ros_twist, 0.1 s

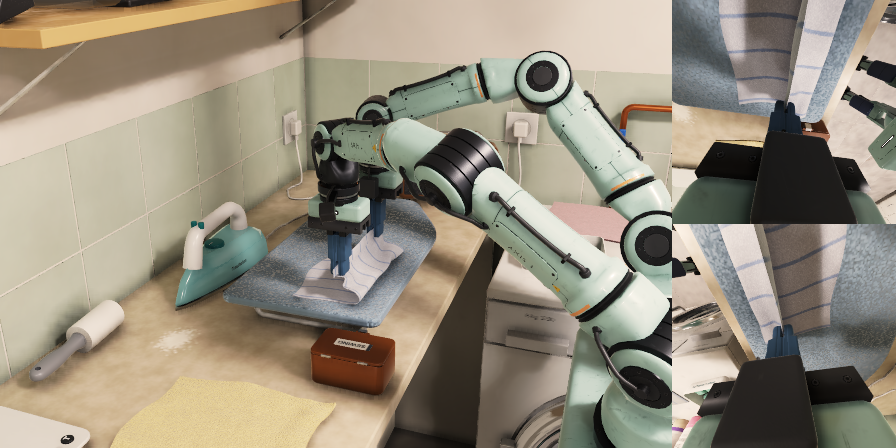R 477 -252 130, 0 0 -100, 100 -3 0, 3. L 479 -69 130, 0 0 -100, -100 2 0, 3. Camera 64 986 654, 35 -86 -37, -93 -37 -1

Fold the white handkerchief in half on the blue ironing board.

right_twist: {linear: {x: 0.040, y: 0.000, z: -0.099}, angular: {x: -0.03, y: -0.01, z: 0.01}}
right_gripper: {position: 0.006}
left_twist: {linear: {x: 0.050, y: 0.003, z: -0.100}, angular: {x: 0.00, y: 0.00, z: 0.00}}
left_gripper: {position: 0.005}
